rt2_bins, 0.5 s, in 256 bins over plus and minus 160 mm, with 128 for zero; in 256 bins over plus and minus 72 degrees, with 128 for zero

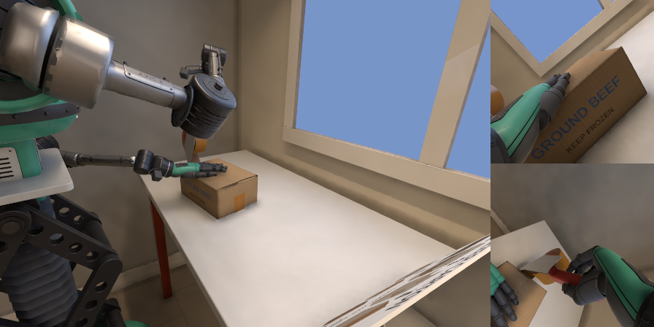R 502 132 297, 25 7 -97, -10 99 5, 17, tips 18 33 124, 23 66 126, 5 64 126, -12 55 120, -28 59 109. L 441 48 46, 45 -15 -88, -85 25 -47, 28, tips 50 -106 74, 26 -143 97, 4 -153 102, -18 -148 94, -40 -122 85. Base. Camera 40 -648 435, 61 72 -34, 76 -64 1

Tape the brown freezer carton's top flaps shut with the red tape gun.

0 129 136 126 146 130 129 250 127 128 128 128 128 127 128 128 128 128 128 128 128 128 128 128 128 128 128 128 128 184 128 128 128 128 128 128 128 128 128 128 128 128 128 127 126 128 128 128
